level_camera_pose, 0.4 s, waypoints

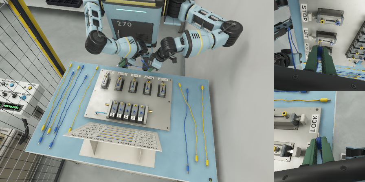R -109 848 732, -70 71 -9, -12 0 99, 11. L 88 714 584, -34 93 11, -29 0 -96, 11. Base. Camera 911, 1 86 51, 100 -1 0
R473712433430571491488500599011 L522679396466593511471500404011 B500500500

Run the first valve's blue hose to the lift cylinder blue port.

R473712433430571491488500599000 L502684389440578519469499405000
